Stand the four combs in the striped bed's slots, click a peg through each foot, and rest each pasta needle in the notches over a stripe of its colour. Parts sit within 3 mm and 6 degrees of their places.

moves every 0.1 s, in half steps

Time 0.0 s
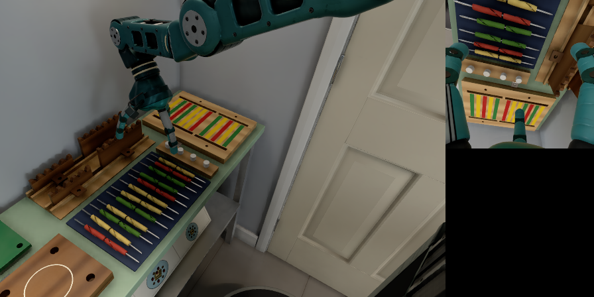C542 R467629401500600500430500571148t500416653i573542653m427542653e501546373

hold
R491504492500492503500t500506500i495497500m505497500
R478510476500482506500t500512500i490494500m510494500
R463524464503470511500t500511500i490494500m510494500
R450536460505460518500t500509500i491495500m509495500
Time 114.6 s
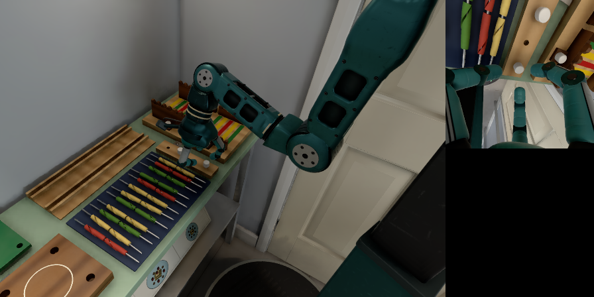C542 R500646401515596525560471575043t500465640i523513652m476514652e555595361

R507526500
R508534499
R507536500
R504532501
R503526500
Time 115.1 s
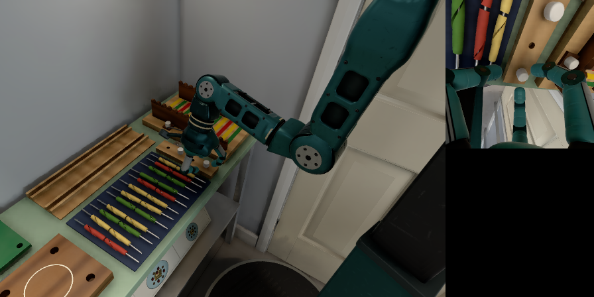C542 R502653401515596525560471575043t500465640i523514652m476514652e556595360

R500514500
hold
R500500500
hold
Ri493496501m507496501
hold
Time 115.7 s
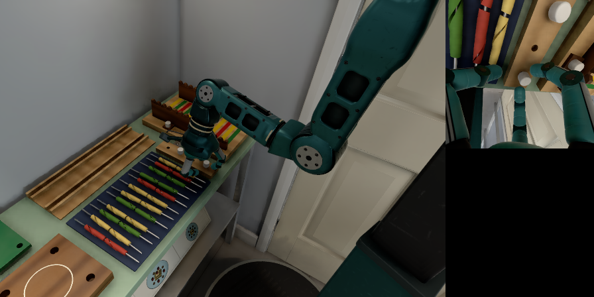C542 R502655401515596525560471575039t500465640i521512653m479512653e556595360

Ri493496501m507496501
Ri491495499m509495499
Ri490494498m510494498
Ri490494497m510494497
Ri489493496m511493496
Rm512493495
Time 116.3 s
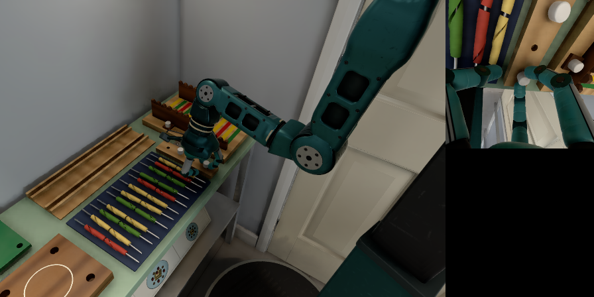C542 R502655401515596525560471575029t500465640i515508654m485509654e556595360

hold
hold
R500496500m511494495
R500490500
R499482502
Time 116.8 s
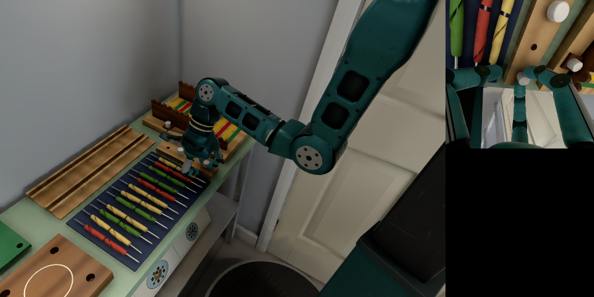C542 R502654401515596525560471575029t500465640i515508655m485508655e556595360

R499478502
R497472500
R498472499
R500480500
hold
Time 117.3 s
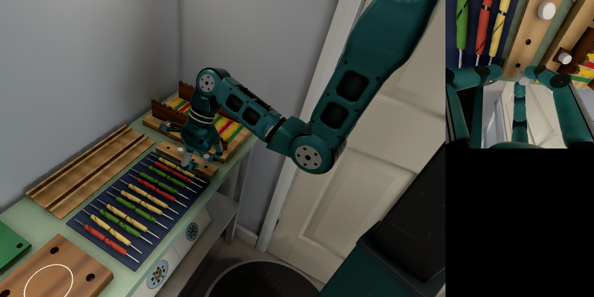C542 R501648401515596525560471575029t500465640i515508655m485508655e556595361

R500498500
hold
hold
R500490500e499490502
R500474500e499474502
R499458502e499460502
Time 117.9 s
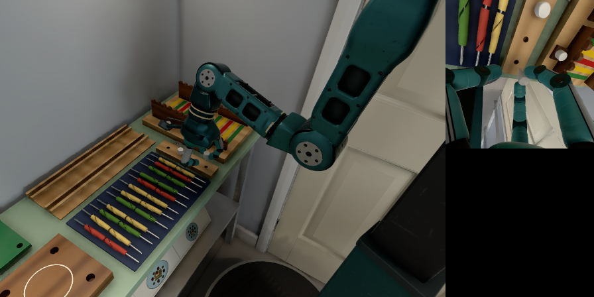C542 R501644401515596525560471575029t500465640i515508655m485508655e556593361

R500448500e499456502
R500446500e499456502
R500452500e499456502
R500466500e500456500
R500484500e500470500
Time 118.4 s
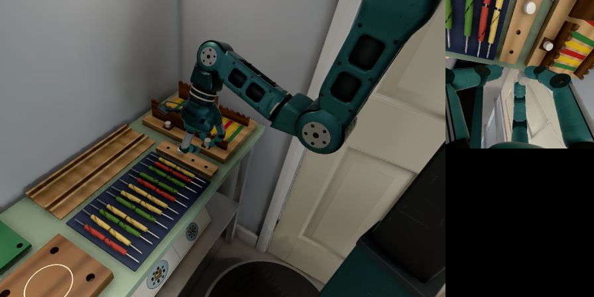C542 R501633401515596525560471575029t500465640i515508655m485508655e556582361

hold
hold
hold
hold
R509502522
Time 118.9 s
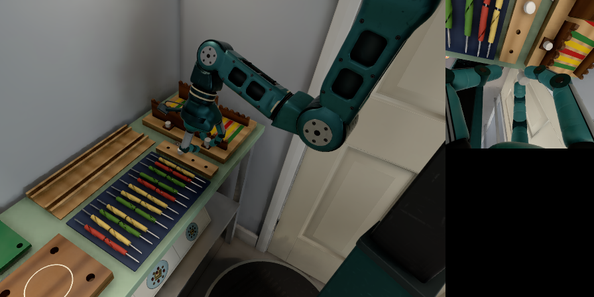C542 R501633401515596525560471575029t500465640i515508655m485508655e556580361

R518502549
R529502577
R535500597
R543498613
R547492621
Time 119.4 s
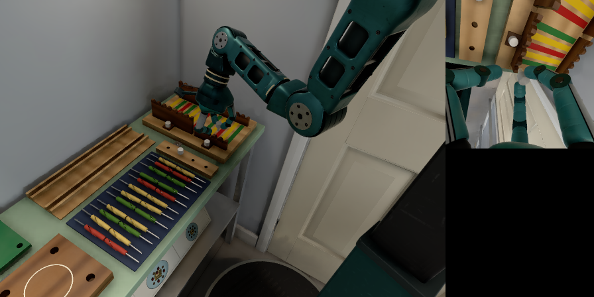C542 R510633424515596524560472575029t500465640i515508655m485508655e552579369

R549494627
R549500627
R549514627500500500500
R544526621
R539540605499500502500
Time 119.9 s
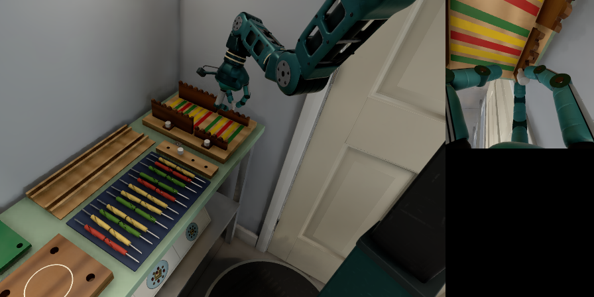C542 R521636453514596524560472575029t500465640i515508655m485508655e548572391

R530550580
R517552543500500500500
R508546513
R500528497
hold
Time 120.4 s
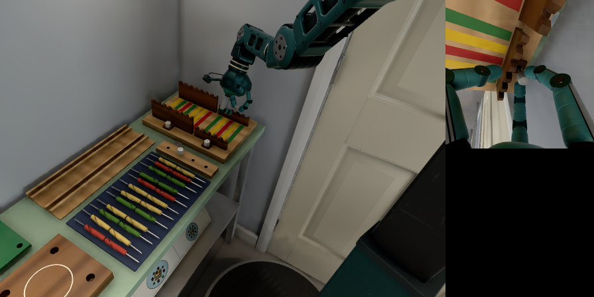C542 R525647464514596523560473575029t500465640i515508655m485508655e546565404

R498500499
hold
hold
R500506500
R500510500
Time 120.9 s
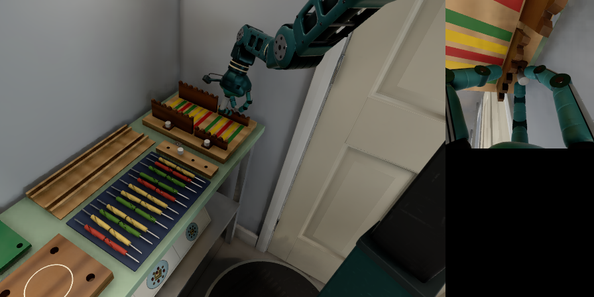C542 R525648464514596523560473575029t500465640i515508655m485508655e546565404

R500512500
R500510500
R501510498
R500508500
hold
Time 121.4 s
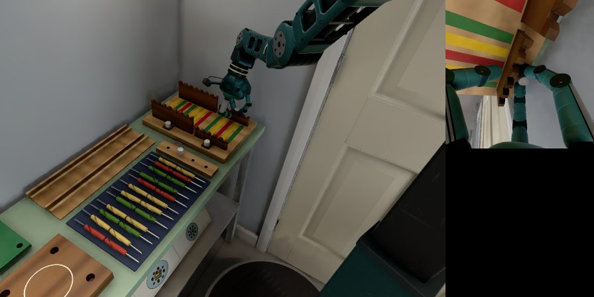C542 R525650464514596524560473575029t500465640i514508655m485508655e546564405

hold
hold
R500506500
R500512500
R500514500
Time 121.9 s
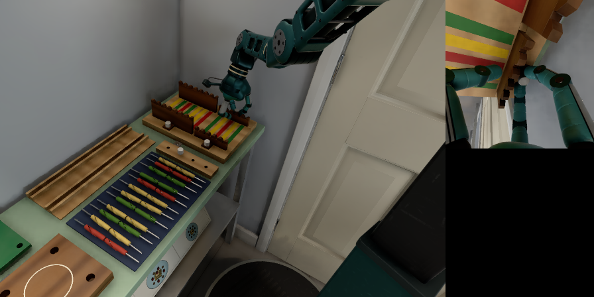C542 R525651464514596524560473575029t500465640i514508655m485508655e546563406

R500514500
hold
R500506497
hold
hold
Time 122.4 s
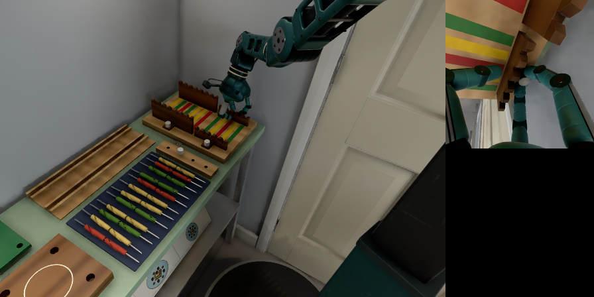C542 R525652464514596524560472575029t500465640i514508655m485508655e545562407

Ri507504500m493504500
Ri507504499m493504499
hold
Ri507504500m493504500
Ri504502500m496502500
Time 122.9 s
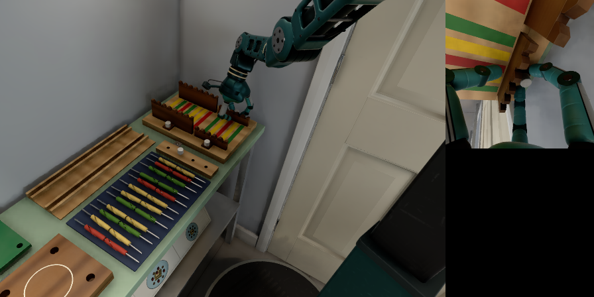C542 R525653464514596523560473575040t500465640i521512654m478512654e545562407

R500500500i502501499m498501499
hold
hold
hold
R500488500
R501478498
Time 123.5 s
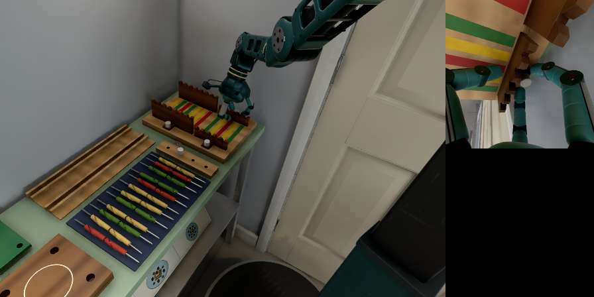C542 R525653464514596523560473575043t500465640i523513653m477513653e545563407

R505478494
R511484488
R516490485
R518496483
R514504488
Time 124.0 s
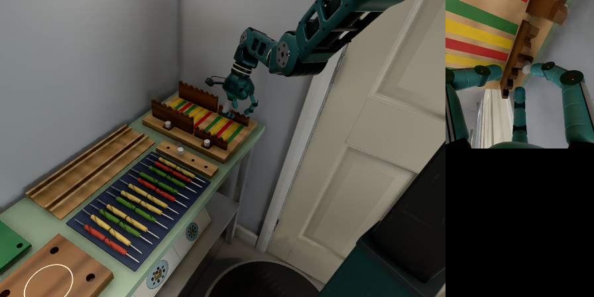C542 R528648461514596524560473575043t500465640i523513653m477513653e548567400

R509512492
R504514498
R502518497
R502524497i501500500
R502528497
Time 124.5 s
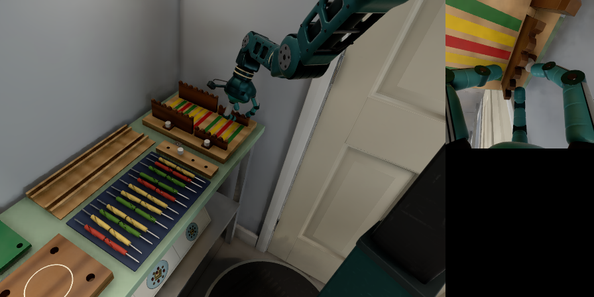C542 R529651460514596525560472575043t500465640i524514652m477513653e549568400

R501524498
R502524494i502501503
Ri501500503
Ri499499503
R503510492i498499503
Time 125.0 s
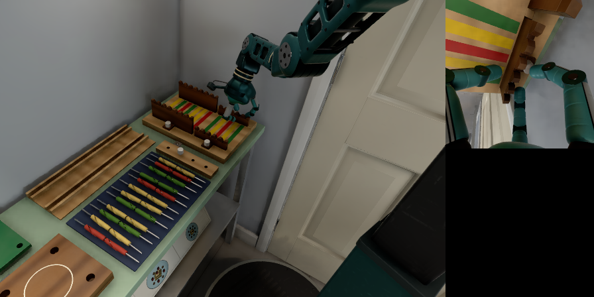C542 R529651461513596526561471574041t500465640i521512649m477513653e549567401

R504500491i497498503
R503490492
R504482495i499500503
R501466498i502501502
R501458498i503502500
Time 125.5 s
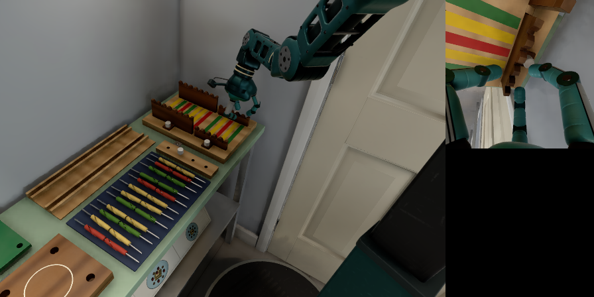C542 R529647460514596524560473575041t500465640i521512654m477513653e549569399

R498458499
R500466500i502501498
R500480500
hold
hold
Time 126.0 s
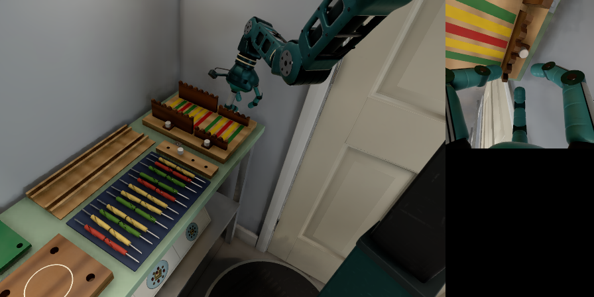C542 R529640460514596523560473575043t500465640i524514652m477513653e550570397

hold
R487494488
R473488472
R453492452502498501500
R437498437
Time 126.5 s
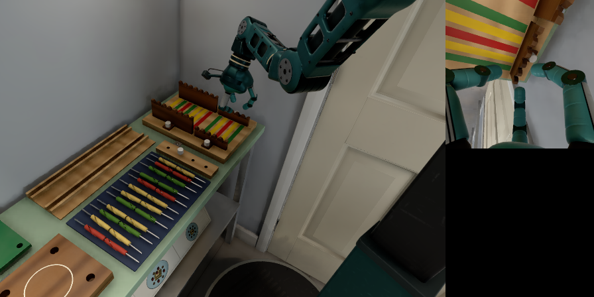C542 R523639453514596524560473575043t500465640i524514652m477513653e549572392

R419502421503498502500
R412502414503496502500
R410504407502496504500
R407506407504496505500
R406512406
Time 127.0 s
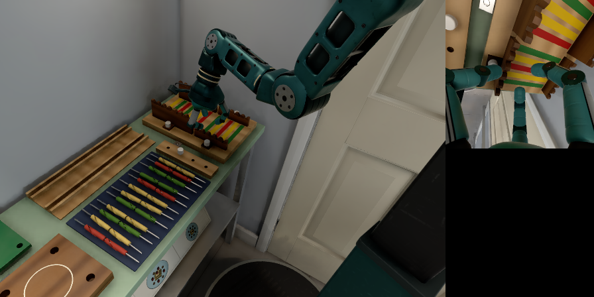C542 R500640430511596528558471576043t500465640i524514652m477513653e546576378

R407516407502498504500
R416518419502498504500
R426518432
R448522453500498503500
R468526473
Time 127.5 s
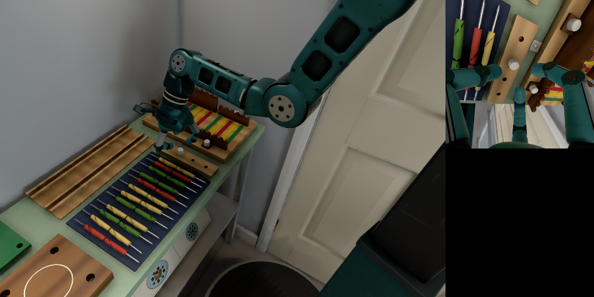C542 R482645413509595529558471576043t500465640i524514652m477513653e541577372

R486518489
R494506498
hold
hold
R504512501
R507526500
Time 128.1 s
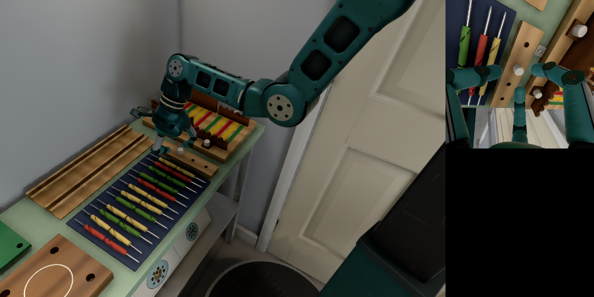C542 R481647412508595529558472577043t500465640i524514652m477513653e540576372

R509534502
R508534503
R505530504
R502524501
R500512500
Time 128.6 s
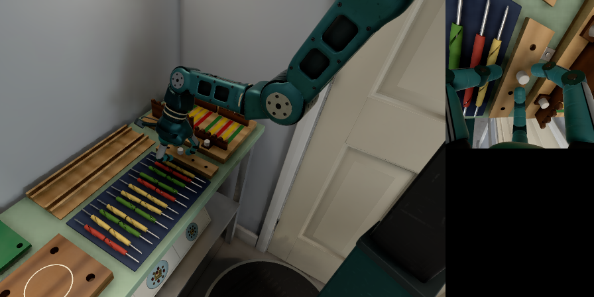C542 R482655413508595529558472577043t500465640i524514652m477513653e539576373

hold
R500500500
hold
Ri492495500m508495500
Ri493496501m507496501
Ri493496501m507496501
